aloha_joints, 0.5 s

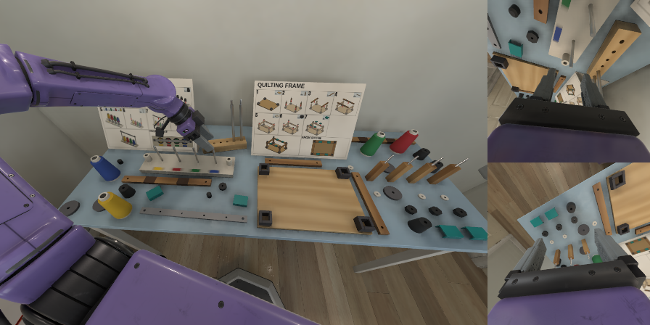R joints 150 60 45 78 65 132 141, 490 -462 1062, 0 0 -100, 0 100 0, 94. L joints 169 36 -2 111 5 -54 -55, 490 280 945, 22 -43 -88, 89 45 0, 50. Torso joints 630. Base. Camera 123 25 1342, 61 21 -76, 32 -95 0
[2.946, 0.624, -0.028, 1.939, 0.088, -0.944, -0.963, 0.53, 2.610, 1.054, 0.782, 1.360, 1.130, 2.309, 2.459, 1.00, 0.630, 0.000, 0.000, 0.000]

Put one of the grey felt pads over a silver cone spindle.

[2.958, 0.314, -0.243, 1.951, 0.489, -1.022, -1.281, 0.73, 2.610, 1.053, 0.782, 1.359, 1.130, 2.309, 2.459, 1.00, 0.630, 0.000, 0.000, 0.000]
